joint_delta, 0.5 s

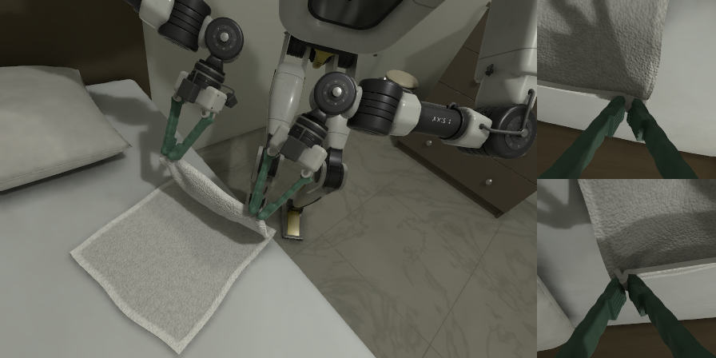R joints 84 57 -113 137 6 -95 122, 390 -338 149, 51 -29 -81, 50 87 0, 3. L joints 70 6 -81 100 -14 -74 72, 499 -135 148, 55 -34 -76, 50 87 -2, 3. Torso joints 320. Camera 819 -174 562, -70 9 -71, -8 98 20

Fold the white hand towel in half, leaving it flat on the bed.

R429523617379595610350497 L561435467305544651490497 T498
